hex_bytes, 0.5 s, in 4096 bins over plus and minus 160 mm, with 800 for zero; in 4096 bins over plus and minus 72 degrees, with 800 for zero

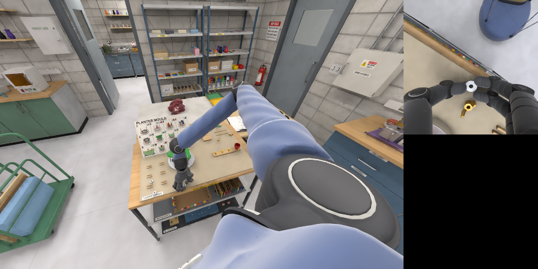R -119 863 471, 0 100 0, -67 0 -74, 12, tips 0 -19 158, 15 15 160, -15 15 160. Base. Camera 1738, 0 65 76, 100 0 0

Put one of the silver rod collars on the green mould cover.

802801716800800800FFF800800800800800800800800800800800800
